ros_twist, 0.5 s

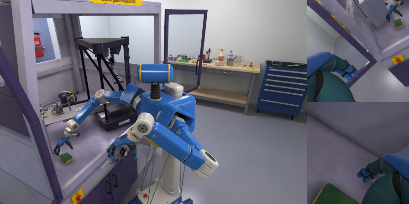R 598 -471 91, 0 0 -100, 100 6 0, 96, tips 15 -8 124, 21 102 125, 4 102 125. L 448 278 485, 0 0 -100, -70 72 0, 96, tips 15 9 124, 21 -103 125, 4 -102 125. Base. Camera 738 895 1075, -54 -72 -43, -80 60 -1

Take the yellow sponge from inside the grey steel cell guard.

right_twist: {linear: {x: 0.003, y: -0.002, z: -0.095}, angular: {x: 0.00, y: 0.00, z: -0.02}}
right_gripper: {position: 0.096}
right_thumb: {thumb_x: 0.000, thumb_y: 0.000, thumb_z: 0.000}
right_index: {index_x: 0.000, index_y: 0.000, index_z: 0.000}
right_middle: {middle_x: 0.000, middle_y: 0.000, middle_z: 0.000}
left_twist: {linear: {x: 0.000, y: 0.000, z: 0.000}, angular: {x: 0.00, y: 0.00, z: 0.00}}
left_gripper: {position: 0.096}
left_thumb: {thumb_x: 0.000, thumb_y: 0.000, thumb_z: 0.000}
left_index: {index_x: 0.000, index_y: 0.000, index_z: 0.000}
left_middle: {middle_x: 0.000, middle_y: 0.000, middle_z: 0.000}
cmd_vel: {linear: {x: 0.000, y: 0.000}, angular: {z: 0.000}}
